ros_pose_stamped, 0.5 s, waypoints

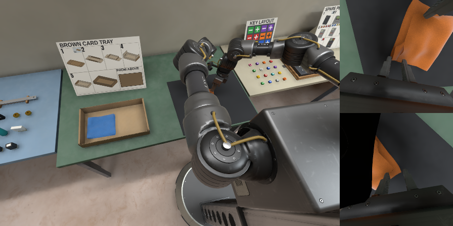R 572 -23 822, -1 10 -100, 79 -61 -7, 37. L 598 103 812, -11 -1 -99, -99 10 10, 28. Base. Camera 13 389 1606, 47 -12 -88, -17 -98 4
right_pose: {position: {x: 0.5718, y: -0.0226, z: 0.8215}, orientation: {x: -0.896, y: -0.442, z: -0.017, w: 0.046}}
right_gripper: {position: 0.0366}
left_pose: {position: {x: 0.5977, y: 0.1032, z: 0.8119}, orientation: {x: 0.670, y: -0.740, z: -0.033, w: 0.041}}
left_gripper: {position: 0.0276}
base: {forward: 0.0000, left: 0.0000, turn_left: 0.000}

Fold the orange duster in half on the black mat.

right_pose: {position: {x: 0.5565, y: -0.0215, z: 0.8302}, orientation: {x: -0.805, y: -0.587, z: -0.056, w: 0.062}}
right_gripper: {position: 0.0518}
left_pose: {position: {x: 0.5810, y: 0.1078, z: 0.8299}, orientation: {x: 0.624, y: -0.781, z: -0.002, w: 0.028}}
left_gripper: {position: 0.0554}
base: {forward: -0.0002, left: 0.0000, turn_left: 0.000}
